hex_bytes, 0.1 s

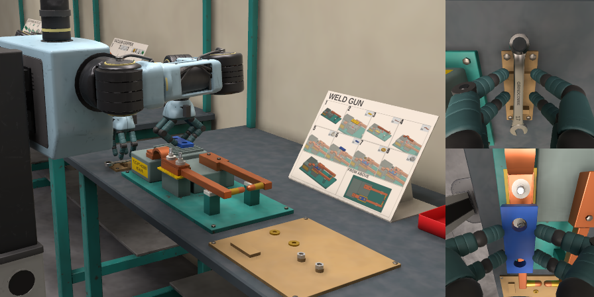R -117 468 1663, 0 100 -2, 85 1 53, 30, tips 19 -23 109, 19 23 109, -19 23 109, -19 -23 109. L -320 571 1947, 0 100 0, -54 0 84, 27, tips 19 22 131, 19 -22 131, -19 -22 131, -19 22 131. Base. Camera 611, 0 27 96, 100 -1 0

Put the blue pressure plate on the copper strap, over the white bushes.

84C7FF834800800800DC8800800800800800800800800800800800800800800800800800800C0F800800800800800800800800800800800800800800800
